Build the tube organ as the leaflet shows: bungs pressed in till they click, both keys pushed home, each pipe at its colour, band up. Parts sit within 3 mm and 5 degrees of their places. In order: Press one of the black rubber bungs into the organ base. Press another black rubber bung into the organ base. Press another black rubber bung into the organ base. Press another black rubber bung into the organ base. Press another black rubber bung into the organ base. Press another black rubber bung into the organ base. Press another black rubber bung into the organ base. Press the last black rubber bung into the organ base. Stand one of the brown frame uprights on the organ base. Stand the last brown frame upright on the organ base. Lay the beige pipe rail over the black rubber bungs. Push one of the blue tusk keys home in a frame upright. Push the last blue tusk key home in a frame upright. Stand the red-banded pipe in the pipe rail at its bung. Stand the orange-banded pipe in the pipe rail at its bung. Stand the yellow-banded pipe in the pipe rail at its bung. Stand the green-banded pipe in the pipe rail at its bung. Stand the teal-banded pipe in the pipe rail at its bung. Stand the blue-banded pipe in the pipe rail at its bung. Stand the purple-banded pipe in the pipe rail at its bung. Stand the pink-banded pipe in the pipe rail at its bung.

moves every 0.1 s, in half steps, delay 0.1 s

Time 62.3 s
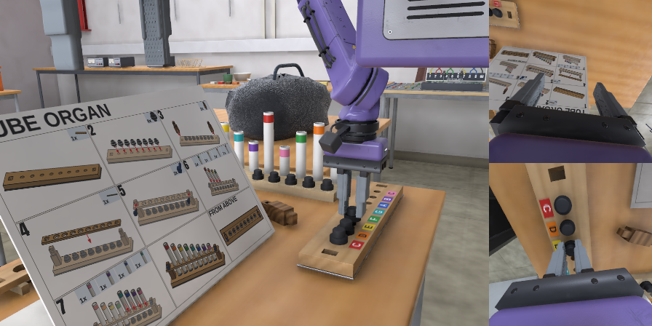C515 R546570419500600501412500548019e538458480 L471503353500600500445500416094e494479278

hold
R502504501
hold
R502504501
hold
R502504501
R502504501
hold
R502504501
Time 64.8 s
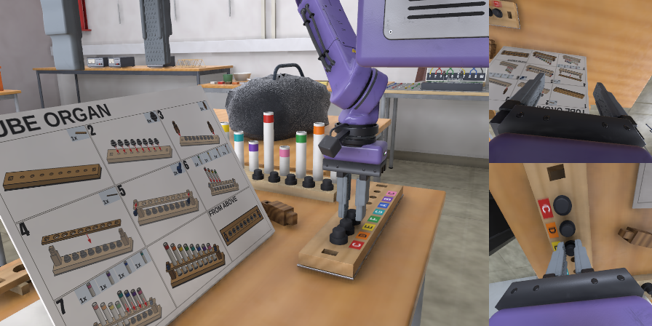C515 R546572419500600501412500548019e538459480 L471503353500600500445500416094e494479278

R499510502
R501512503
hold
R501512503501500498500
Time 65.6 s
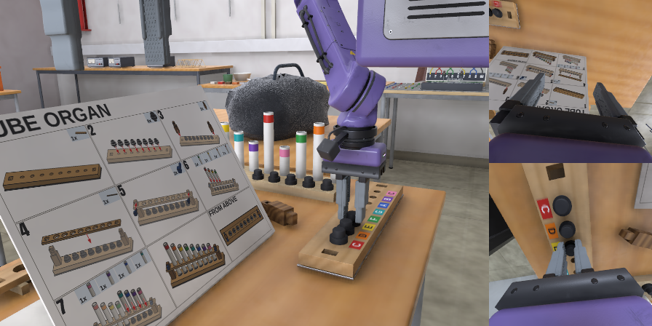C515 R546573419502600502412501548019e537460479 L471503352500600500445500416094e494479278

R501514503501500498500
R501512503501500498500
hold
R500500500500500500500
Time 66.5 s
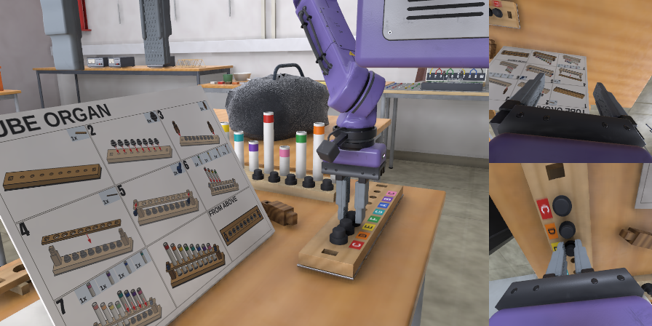C515 R546573419502600503412501548019e537460479 L471503353500600500445500416094e494479278

hold
hold
R500498500
hold
R500496500
R500500500
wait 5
R500500500500500500515
hold
hold
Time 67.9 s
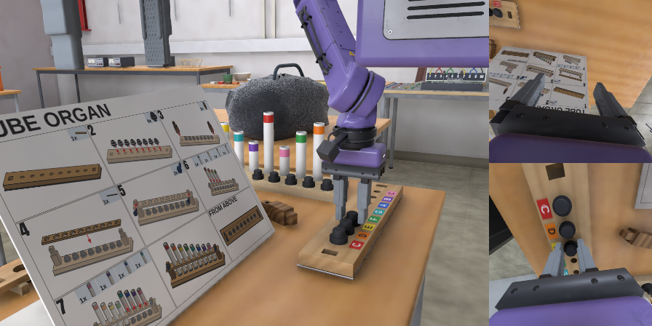C515 R546573419502600503412501548034e537460479 L471503353500600500445500416094e494479278

hold
R500498500
R500486500499500502500
R498472503
R496454512498500503500
R497448529498500503500
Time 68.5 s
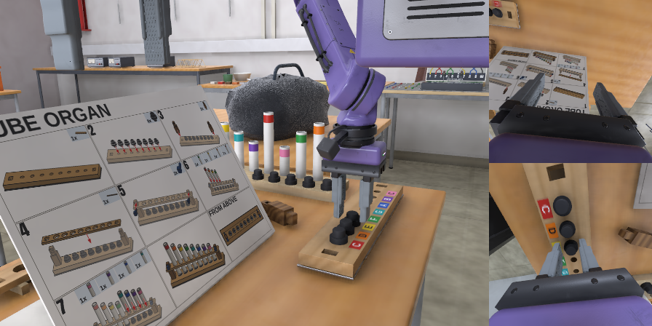C515 R546571419502600502412500548034e537459479 L471503353500600500445500416094e494479278

R496458558
R496474590
R493488612
R489494621
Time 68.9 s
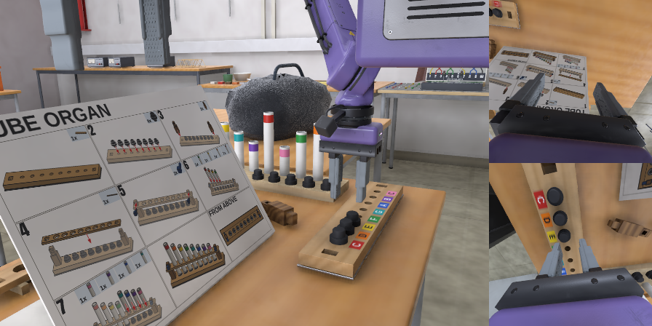C515 R545565426500600501412500548034e543451486 L471503353500600500445500416094e494479278

R484498622
R475498621
R465498621
R455496622
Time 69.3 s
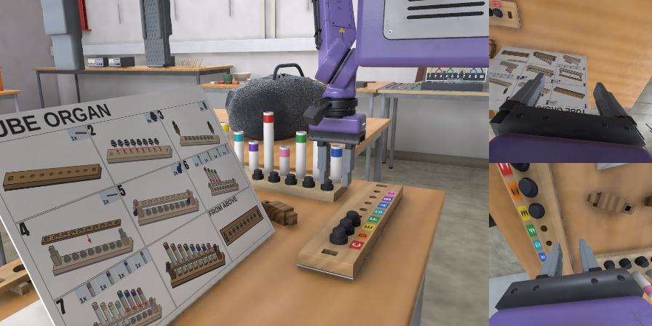C515 R543564444500600501412500548034e555443495 L471503353500600500445500416094e494479278

R444494619
R436494614
R428498604
R423500597
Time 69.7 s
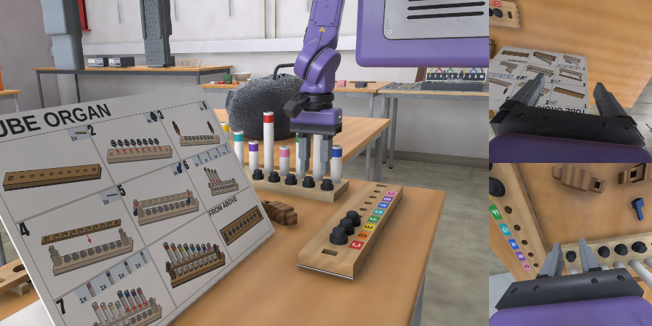C515 R535563462500600501412500548034e563437499 L471503353500600500445500416094e494479278

R416504593
R412504592
R409502590499500502500
R409502586
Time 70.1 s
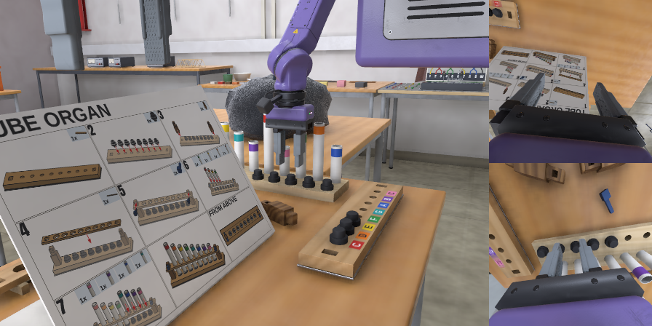C515 R523564477501600501412500548034e564439500 L471503353500600500445500416094e494479278

R418506580
R432512567
R455522547
R476528527
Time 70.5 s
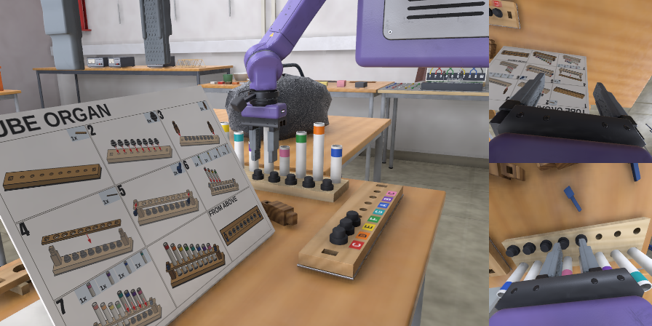C515 R510565489500600500412500548034e563446502 L471503353500600500445500416094e494479278

R492524512
hold
R500506500
hold
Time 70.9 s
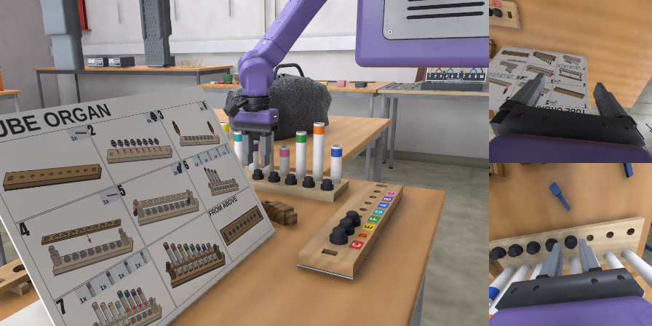C515 R507568493500600500412500548034e562450502 L471503353500600500445500416094e494479278

hold
R500506500
R499512502
R499522502501500498500
R499530502
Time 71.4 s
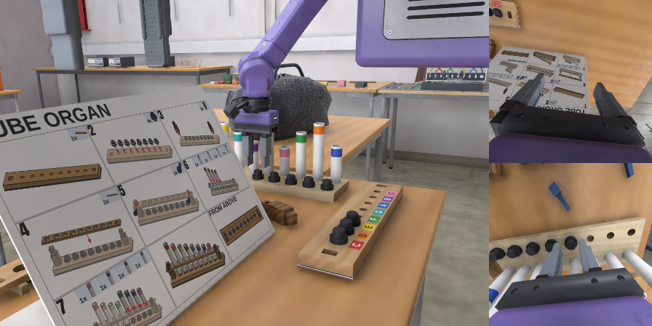C515 R507569493500600501412500548034e561450502 L471503353500600500445500416094e494479278

R498530499
R499526497
R498516499
hold
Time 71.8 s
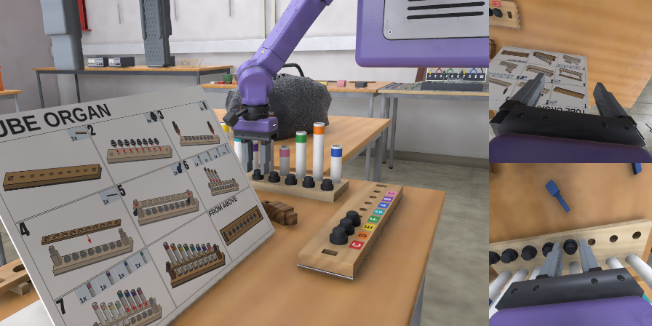C515 R506573493501600501412500548034e559454501 L471503353500600500445500416094e494479278

hold
hold
R498500499500500500466
hold
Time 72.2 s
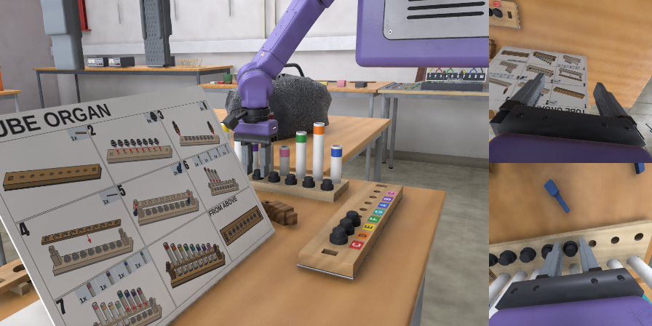C515 R506574493501600501412500548034e559454501 L471503353500600500445500416094e494479278

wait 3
R500500500
hold
hold
R500486500
R498472499e504476498
R501452496
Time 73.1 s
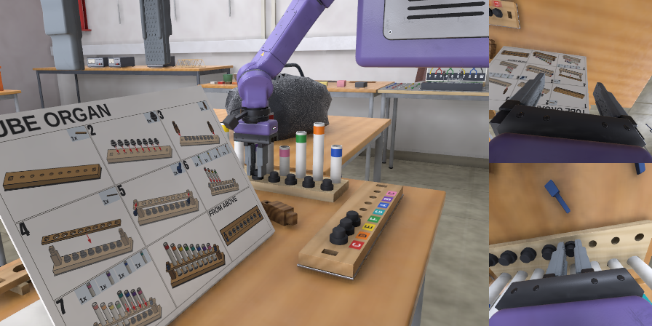C515 R506574492501600501412500548019e559454501 L471503353500600500445500416094e494479278

R505440486
R513440470
R522446454500502500500
R522458450
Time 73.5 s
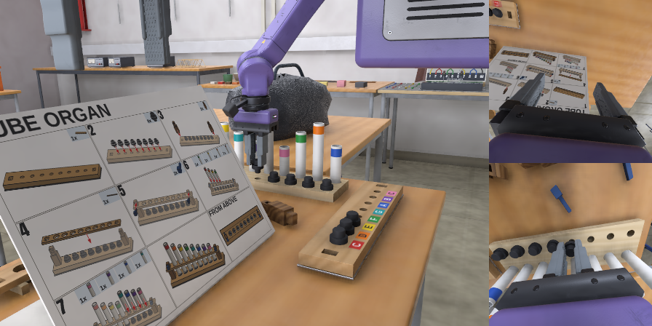C515 R507566491500600501412500548019e561448501 L471503353500600500445500416094e494479278

R516466455
R509478470
hold
R502496494
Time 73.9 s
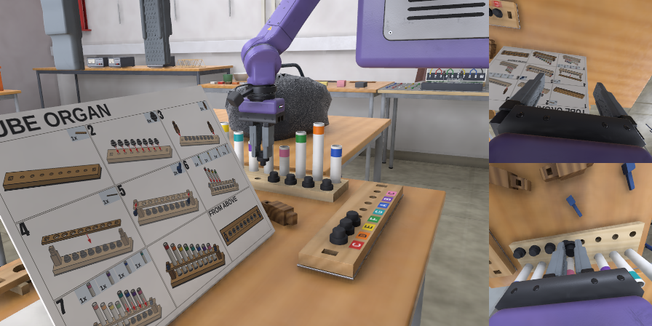C515 R509561484500600501413499549019e562442500 L471503353500600500445500416094e494479278

hold
hold
B499500500
B491500500
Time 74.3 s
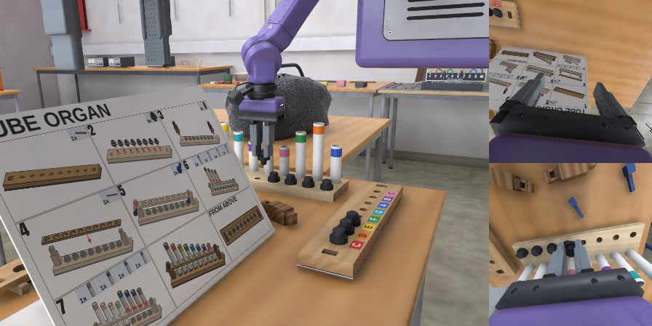C515 R510560483500600501413500549019e562441500 L471503353500600500445500416094e494479278

B476500500
B460500499
B449500499
B444500499
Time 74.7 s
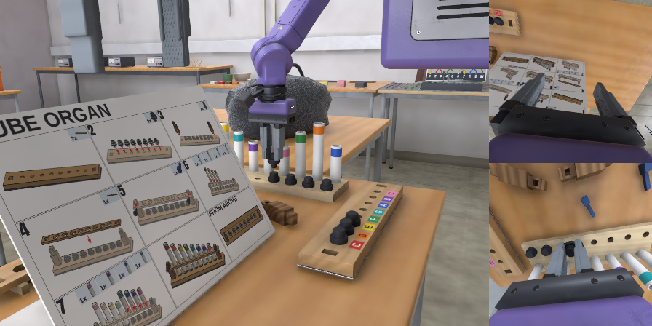C515 R518561478501600501413501549019e569441495 L479503347501600500445500416094e501479273

B446500499
B456500499
B471500499
hold
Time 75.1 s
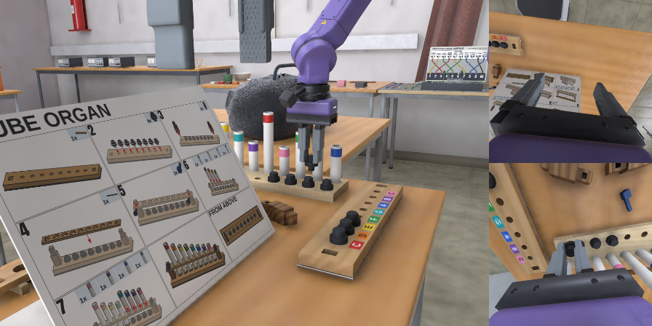C515 R536560466500600501413499549019e587441484 L498502335500600501445500416094e518479262

hold
hold
hold
hold
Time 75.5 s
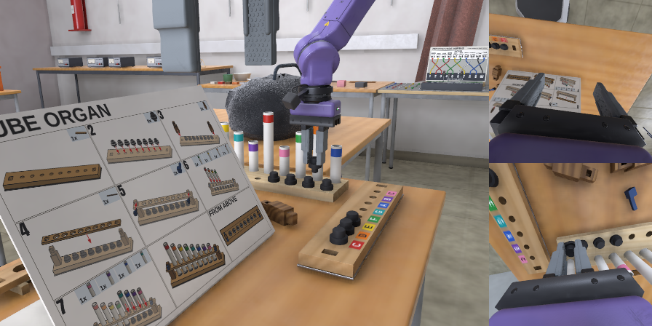C515 R536560466501600501413500549019e590441482 L497503336500600500445500417094e520479261

hold
hold
hold
R502502489
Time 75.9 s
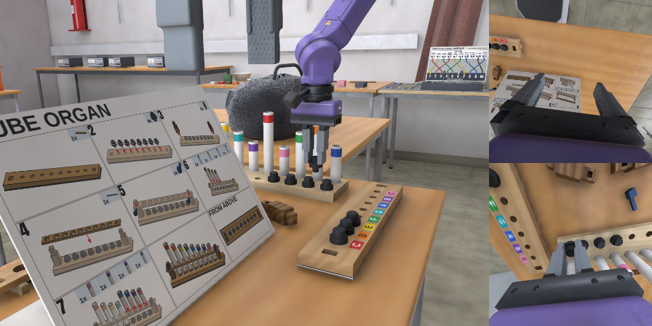C515 R537560465500600501413500549019e589441482 L498503335500600500445500417094e520479261

R510500475
R519498455
R525498439
R530500421
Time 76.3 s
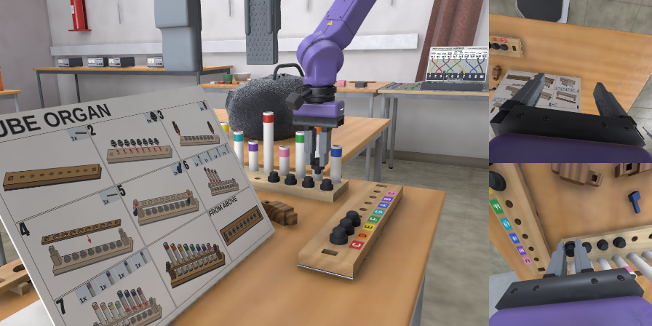C515 R538560462500600501413500549019e589441482 L498503335500600500445500417094e520479261

R534502405
R537504394
R538504388498498499500
R538506388
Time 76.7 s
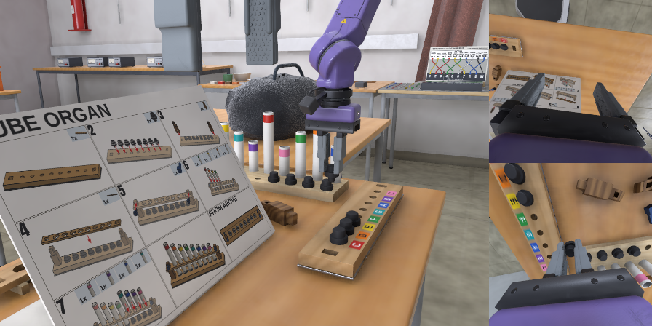C515 R543560448500600501413500549019e585438478 L498503335500600500445500417094e520479261

R539508391
R533518406e452508460
R525530425
R516538453
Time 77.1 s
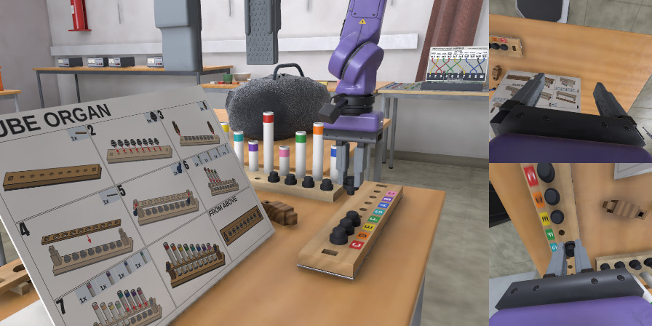C515 R549562432501600501412500548019e578438472 L498503335500600500445500417094e520479261

R510540475
R504530491
hold
hold
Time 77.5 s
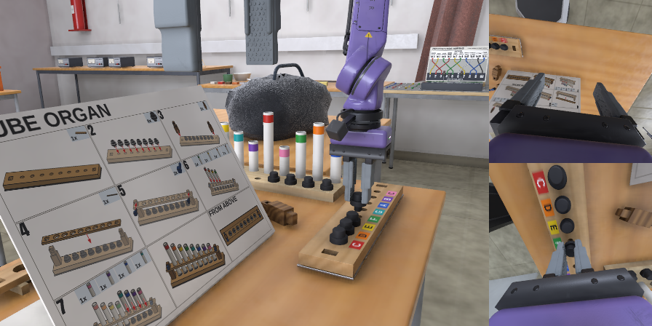C515 R550568427501600501412501548019e573442469 L498503335500600500445500417094e520479261

hold
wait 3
R501502498
R501506498
R499510497
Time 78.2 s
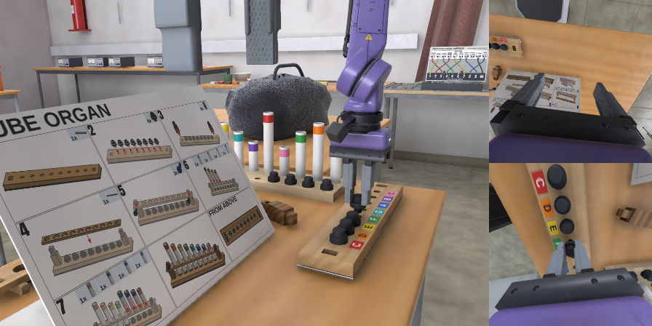C515 R550568427501600501412500548019e573443468 L498503335500600500445500417094e520479261

R499510497
R499510497
R500508500499500502500
R500508500
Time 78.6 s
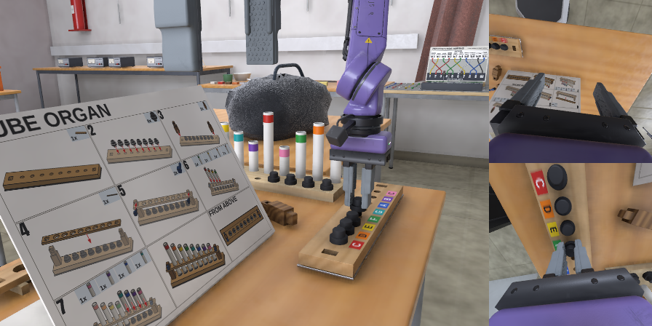C515 R550570427501600501412500548019e572444468 L498503335500600500445500417094e520479261

hold
hold
hold
hold
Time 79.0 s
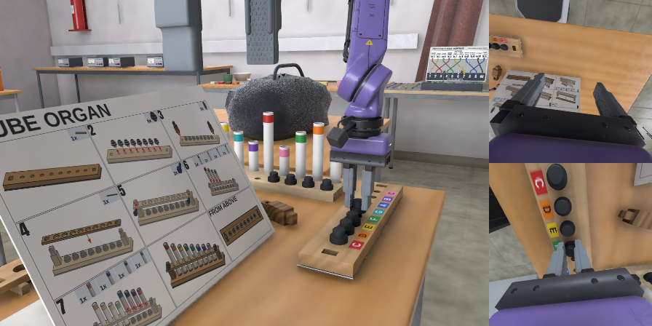C515 R550570427500600500412500548019e572445468 L498503335500600500445500417094e520479261

R500502500
R500504500
hold
hold
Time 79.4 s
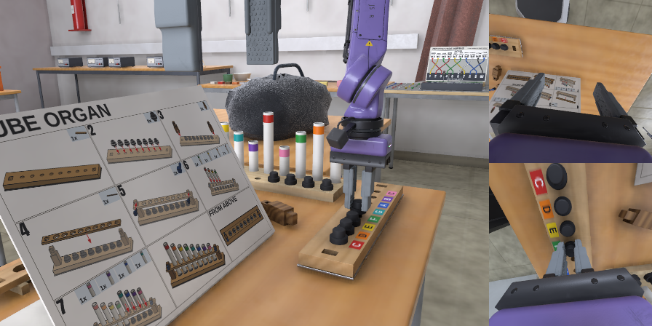C515 R550571427500600500412500548019e572445468 L498503335500600500445500417094e520479261

R500504500
hold
R500504500
R500504500
hold
R500504500
R500504500
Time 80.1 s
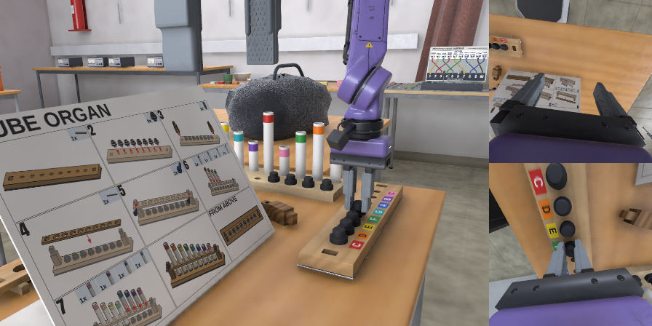C515 R550571427500600500412500548019e571446468 L498503335500600500445500417094e520479261

hold
R500504500
hold
R500504500
hold
R500504500
R500506500
hold
R500504500
hold
R500504500
hold
R500506500
hold
R500508500
hold
R500510500500500500500
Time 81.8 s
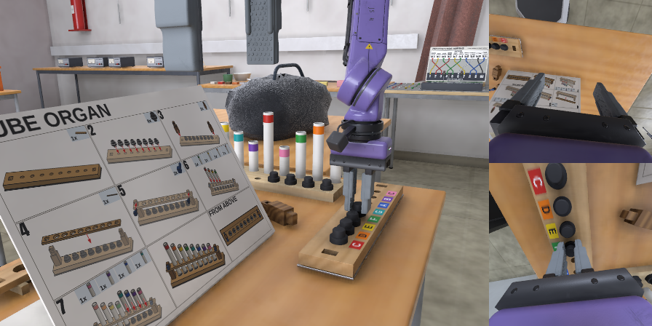C515 R550572427500600500412500548019e571446468 L498503335500600500445500417094e520479261

hold
R501510503
R501510503501500498500
R501510503
R501512503
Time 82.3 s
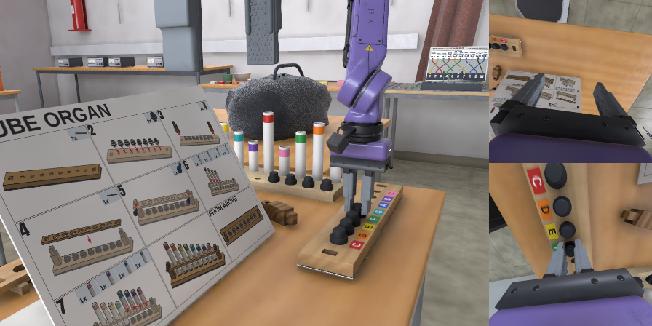C515 R550573427500600501412500548019e571447468 L498503335500600500445500417094e520479261

R501512503
R502512501
hold
R502514501
R502516501
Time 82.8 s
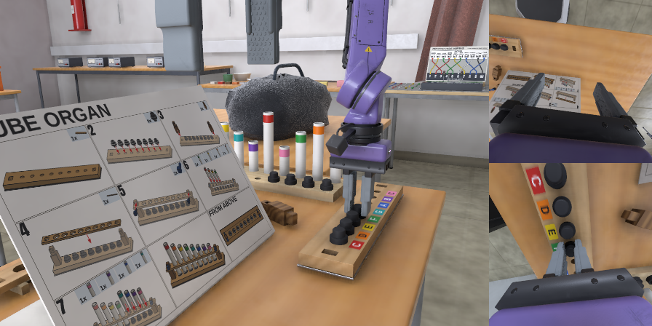C515 R550573427501600501412500548019e570447468 L498503335500600500445500417094e520479261

hold
hold
R501516503498500499500
R499500502500500500500
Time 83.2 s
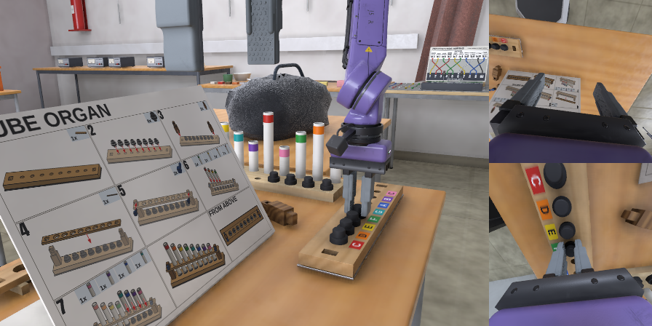C515 R550573427501600502412500548019e570447467 L498503335500600500445500417094e520479261

hold
hold
hold
hold
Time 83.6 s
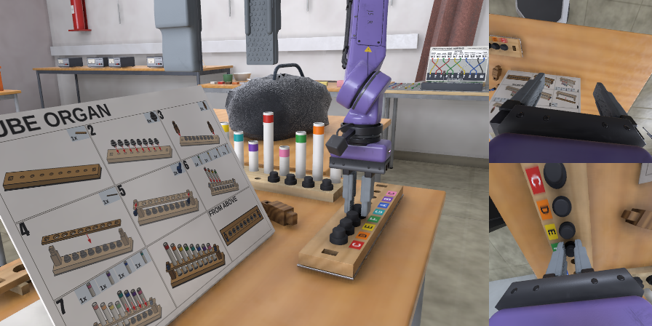C515 R550573427501600501412500548019e570447468 L498503335500600500445500417094e520479261

hold
hold
R499498502
hold
R498496499
R500500500
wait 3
L500500500
hold
R499500502500500500515
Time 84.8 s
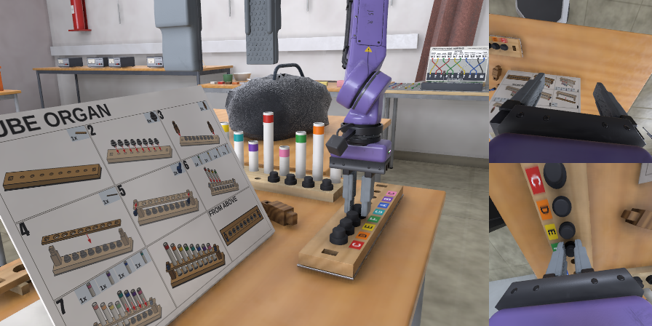C515 R550573427501600502412500548019e570447468 L498503335500600500445500417094e520479261

hold
hold
R500500500
R500494500
R503482499
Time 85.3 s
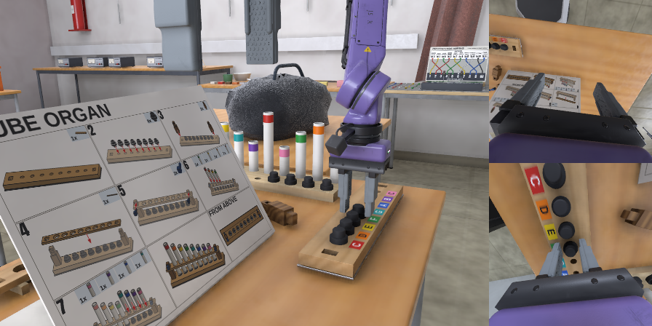C515 R550573427501600502412500548034e570447468 L498503335500600500445500417094e520479261

R502466504
R502452511
R494452533499500502500
R487464561
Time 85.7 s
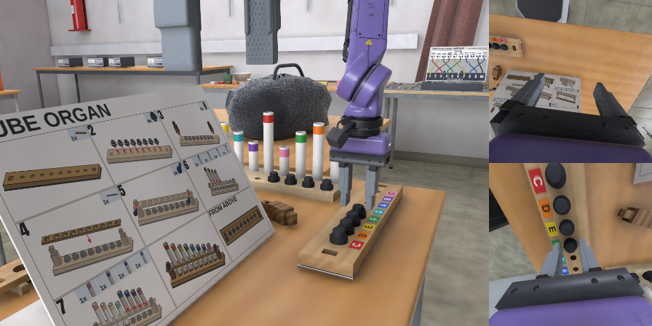C515 R550569428501600502412500548034e572444468 L498503335500600500445500417094e520479261

R480480588
R473494606498500499500
R469500612
R466502613
